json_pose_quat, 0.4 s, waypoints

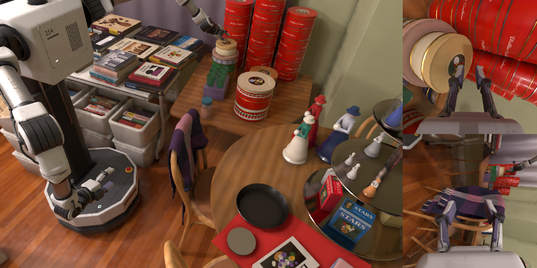R 420 -238 759, 4 95 -31, 1 31 95, 60. L 545 860 967, 38 75 -55, 20 51 83, 24. Camera 1000 -760 1671, -25 69 -68, 93 38 4
{"right": {"position": [0.420, -0.238, 0.759], "rotation": [0.014, 0.014, 0.810, 0.587], "gripper": 0.060}, "left": {"position": [0.545, 0.860, 0.967], "rotation": [0.124, 0.180, 0.861, 0.459], "gripper": 0.024}}

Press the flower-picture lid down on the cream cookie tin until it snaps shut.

{"right": {"position": [0.420, -0.239, 0.759], "rotation": [0.014, 0.014, 0.809, 0.587]}, "left": {"position": [0.521, 0.818, 1.018], "rotation": [0.122, 0.111, 0.866, 0.471], "gripper": 0.080}}
